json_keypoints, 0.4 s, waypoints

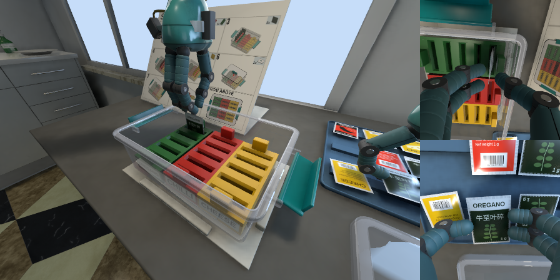R 411 -216 22, 1 0 -100, -26 -96 0, 39, tips 0 -28 129, 12 28 130, -12 28 130. L 455 125 99, -2 -1 -100, 95 -32 -1, 12, tips 0 15 145, 12 -14 146, -12 -14 147. Base. Head 15 35. Camera 193 23 210, 79 21 -58, 26 -97 0
{"right": {"points": [410.6, -216.0, 142.1, 419.0, -188.0, 22.1, 403.6, -244.5, 22.1], "thumb": [0.0, -27.8, 128.9], "index": [11.5, 27.7, 129.8], "middle": [-11.5, 28.0, 129.7]}, "left": {"points": [456.4, 125.9, 219.5, 469.6, 120.1, 99.3, 439.6, 130.4, 99.7], "thumb": [0.0, 15.0, 145.4], "index": [11.5, -13.6, 146.5], "middle": [-11.5, -14.0, 146.6]}, "base": [0.0, 0.0, 0.000], "head": [0.264, 0.618]}

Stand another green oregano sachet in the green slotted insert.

{"right": {"points": [406.3, -200.9, 169.8, 417.9, -161.5, 53.7, 417.7, -216.5, 48.2], "thumb": [0.0, -26.6, 128.1], "index": [11.5, 26.4, 129.6], "middle": [-11.5, 26.6, 129.4]}, "left": {"points": [450.3, 118.4, 255.2, 469.2, 89.8, 139.1, 442.7, 107.7, 134.8], "thumb": [0.0, 15.1, 145.3], "index": [11.5, -13.9, 146.5], "middle": [-11.5, -14.4, 146.6]}, "head": [0.265, 0.615]}
